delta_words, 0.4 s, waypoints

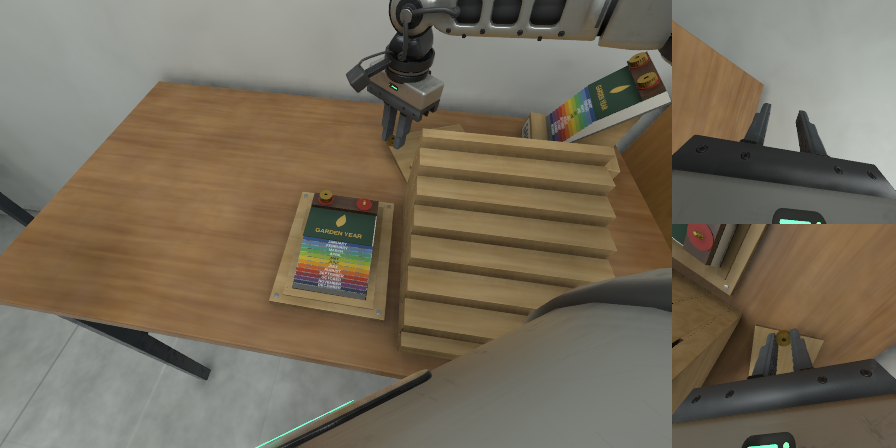R 104 366 449, 0 100 0, -65 0 76, 19. L -461 253 306, -24 23 94, -5 -97 22, 36. Base. Head -23 55. Camera 447, 0 82 57, 100 0 0

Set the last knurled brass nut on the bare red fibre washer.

R left 52 up 12 near 46 ccw 31 close 18 L right 0 B500500500
